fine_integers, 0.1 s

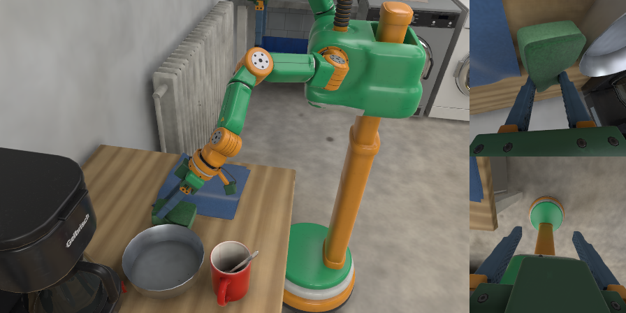R 279 16 1152, 0 0 -100, 0 -100 0, 80. L 425 524 900, 61 23 -76, -15 97 17, 35. Camera 145 1094 1516, 15 -78 -60, -98 -20 1
27949,1636,115248,31382,2,-47,8000,42501,52448,89958,-1079,24480,2817,3496

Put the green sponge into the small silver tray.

27897,1513,115286,31404,4,-10,8000,42496,52085,93059,-1084,24476,2795,3357
